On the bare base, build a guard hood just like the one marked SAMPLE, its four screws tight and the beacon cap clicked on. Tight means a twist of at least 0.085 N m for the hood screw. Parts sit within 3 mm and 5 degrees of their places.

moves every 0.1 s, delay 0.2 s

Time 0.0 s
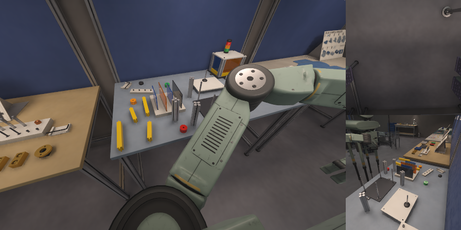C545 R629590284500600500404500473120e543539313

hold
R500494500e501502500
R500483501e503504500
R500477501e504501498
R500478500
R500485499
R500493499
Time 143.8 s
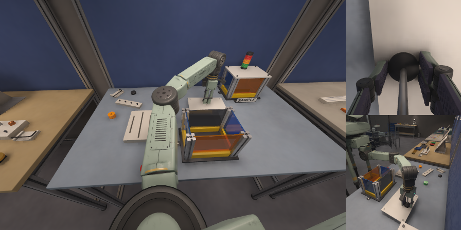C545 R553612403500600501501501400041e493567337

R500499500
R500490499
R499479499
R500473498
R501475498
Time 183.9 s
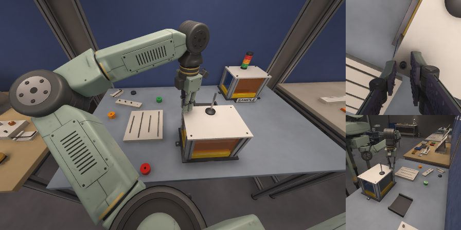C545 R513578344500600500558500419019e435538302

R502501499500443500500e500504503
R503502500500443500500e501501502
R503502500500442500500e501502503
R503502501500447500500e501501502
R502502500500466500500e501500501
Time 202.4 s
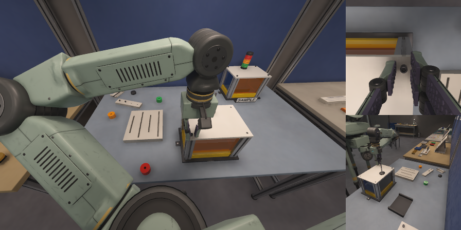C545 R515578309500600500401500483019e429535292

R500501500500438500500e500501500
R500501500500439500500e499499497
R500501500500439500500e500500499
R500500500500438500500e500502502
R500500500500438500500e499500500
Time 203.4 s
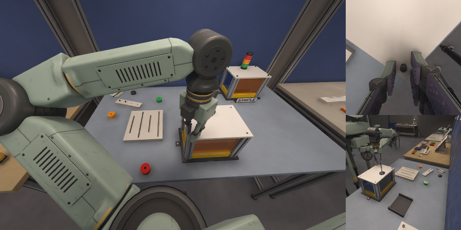C545 R515578310500600500575500434019e429535292

R500501499500440500500e500500500
R500501500500438500500e501501501
R501501500500439500500e500500500
R500501500499439500500e500499499
R501501500500440500500e500487488
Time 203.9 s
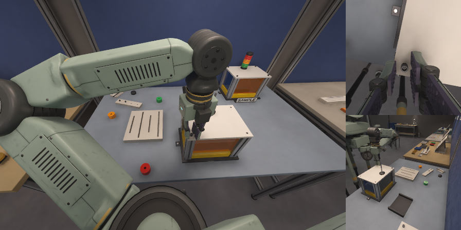C545 R515578309500600500592500538019e428535291

R500501500500443500500e500486486
R499501499500463500500e500494493
R500501500500486500500
hold
hold
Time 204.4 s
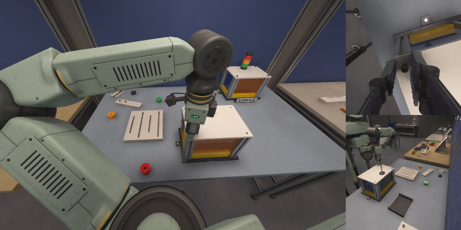C545 R515578309500600500520500598019e428532288

R500501500500501500488
hold
hold
hold
hold
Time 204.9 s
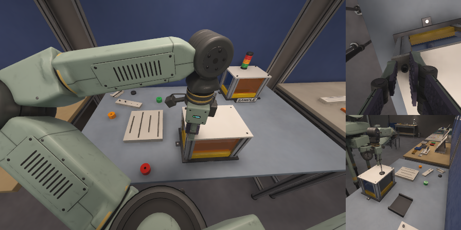C545 R515578309500600500518500598016e429531288

hold
R500500500500504500500
R500500500500525500497
R499500500500547500500e500534531
R499500500500558500500
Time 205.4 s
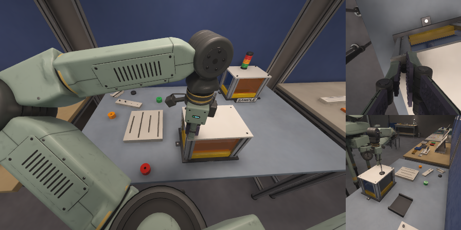C545 R515578309500600500525500597007e429532288

R500500500500560500500e505529527
R500500501500561500500e503514514
R500500501500561500500e501504504
R500500501500561500500e501501501
R500500501500562500500e500499499
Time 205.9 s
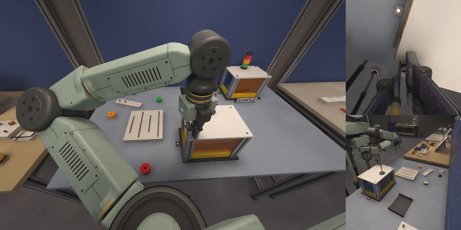C545 R515579309500600500597500525006e430546301

R500500501500562500500e500499499
R501500500500562500500e500499500
R501500500500562500500e501500501
R501500500500562500500e501500501
R501500500500561500500e501500501
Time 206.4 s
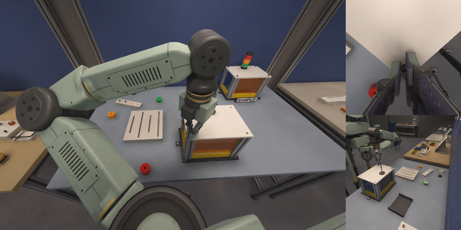C545 R515578310500600500573500432006e430546301

R501500500500562500500e499501501
R501500499500561500500e499501501
R501500499500562500500e501500501
R501500499500561500500e500501501
R500500499500562500500e500502501
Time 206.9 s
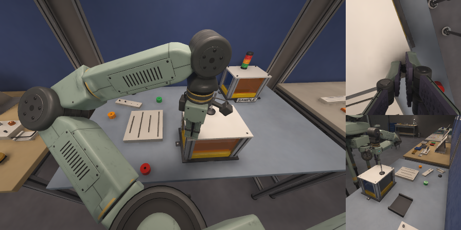C545 R516578310500600500460500408005e430546302

R500500499500561500500e499498498
R500500499500561500500e499499499
R499500499500561500500e499501500
R499500499500562500500e500502501
R499500500500561500500e499501500
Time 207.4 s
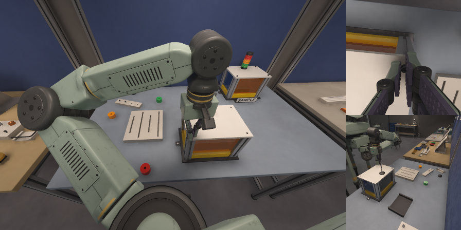C545 R516578310500600500400500497005e430546302

R499500500500563500500e500503502
R499500500500562500500e504518514
R499500500500558500513
R499500500500537500500
hold
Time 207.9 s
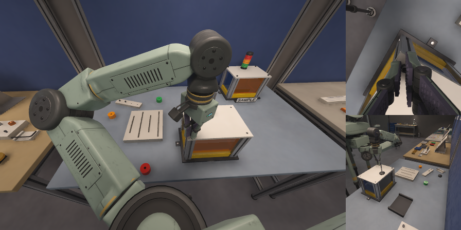C545 R515578309500600500453500588006e431549304

hold
hold
hold
hold
hold
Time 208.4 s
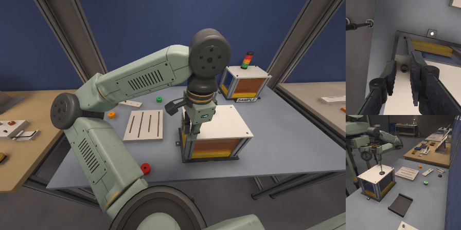C545 R515578309500600500474500596019e433555310

R500501501500475500500e492481484
R500501501499450500500
R500501500500438500500e487458463
R501501500500438500500
R501501501500439499500e495471471
R501501501500439499500e498484483
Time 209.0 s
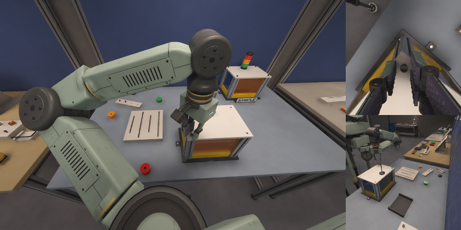C545 R516578309500600500425500567019e430544300

R500501501500438500500e499495494
R500501500500438500500e500501501
R500501501500438499500e499502500
R499501501500440500500e499500499
R499501500500438500500e499499498
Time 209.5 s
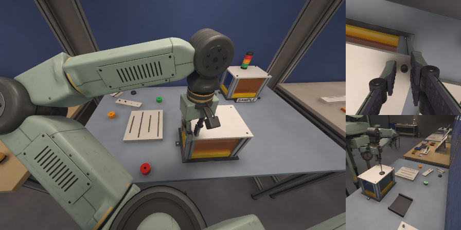C545 R516578309500600500408500461019e429536292

R500501500500439500500e499501500
R500501501500440500500e499501500
R500501501500439500500e499501500
R499501500500438500500e499500498
R499502500500439500500e498500498
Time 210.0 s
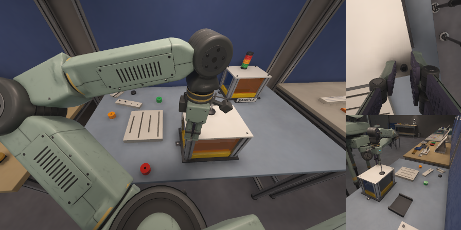C545 R515578310500600500493500400019e429535292

R500501500500438500500e499499498
R500501499500440500500e500499499
R500501499500439500500e500501501
R500501499500438500500e500500500
R500501499500440500500e500500500
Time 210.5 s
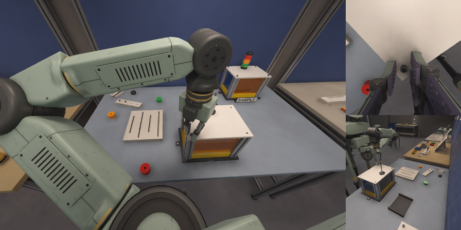C545 R515578310500600500587500451019e429535291

R500501499500439500500e500502502
R500501500500440500500e500500500
R500501501500438500500e500497496
R500501500500438500500e500495494
R500501500500444500500e501486486
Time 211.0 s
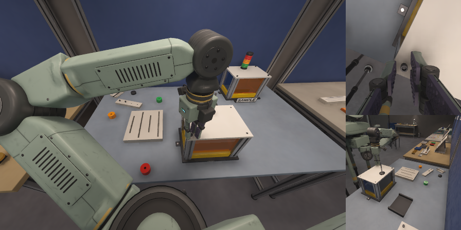C545 R515578309500600500582500557019e429535291

R500501500500464500500
R500501500500486500500
hold
hold
R500501500500501500491
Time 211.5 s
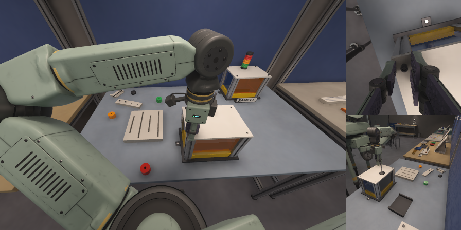C545 R515578309500600500518500598019e429530286

R500501500500501500488
hold
hold
hold
hold
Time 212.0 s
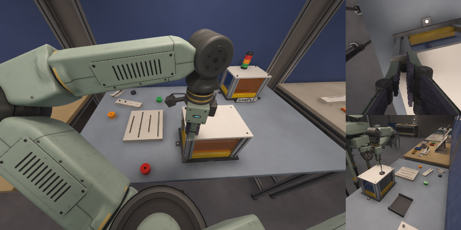C545 R515578309500600500518500598008e429530286

R501500500500504500500
R500500500500525500500
R500500500500548500500e499533532
R500500500500559500500
R500500500500560500500
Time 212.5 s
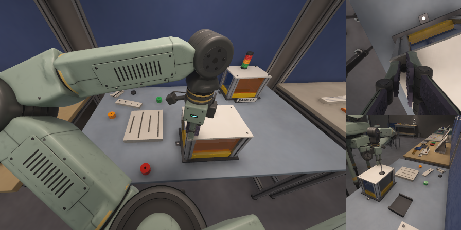C545 R515578309500600500541500591007e429532288

R500500500500562500500e504521520
R500500501500562500500e502508508
R501500500500562500500e500500500
R501500500500562500500e499497497
R501500500500561500500e500499499
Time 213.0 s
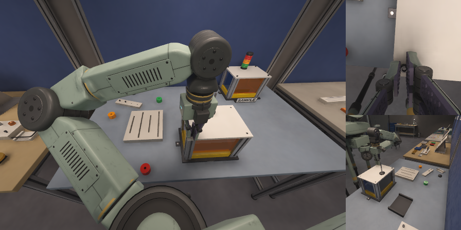C545 R515579310500600501600500503007e430546302

R501500500500561500500e500500500
R501500500500562500500e501502502
R501500500500560500500e500500500
R501500500500561500500e501501501
R501500500500561500500e500500500
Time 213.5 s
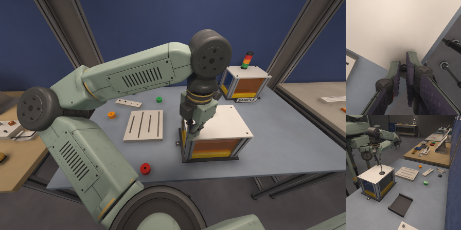C545 R515578310500600501546501411007e430546302

R501500500500562500500e501501502
R501500500500560500500e501499500
R501500500500560500500e500497498
R501500500500561500500e501499500
R501500500500562500500e500499500
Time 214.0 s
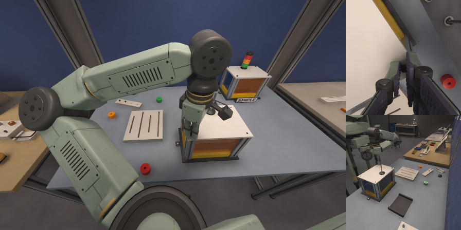C545 R516578310500600500440500420007e430546302

R500500500500561500500e501501501
R500500499500560500500e500500500
R500500499500562500500e500502501
R500500499500560500500e500500500
R500500500500561500500e500501501
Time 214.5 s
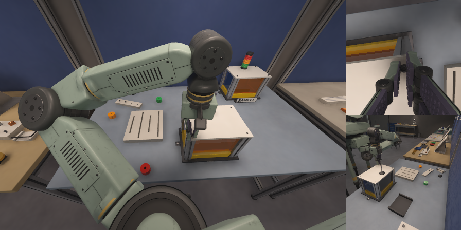C545 R516578309500600500402500520007e430546302

R500500500500561500500e503510509
R500500500500557500512
R500500500500536500500
R501500500500514500500
hold
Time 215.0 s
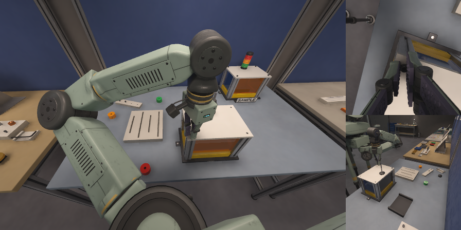C545 R516578309500600500469500595009e432551306

hold
hold
R500501500500475500500e492481483
R500501501500450500500
R499501500500440500500e488461463
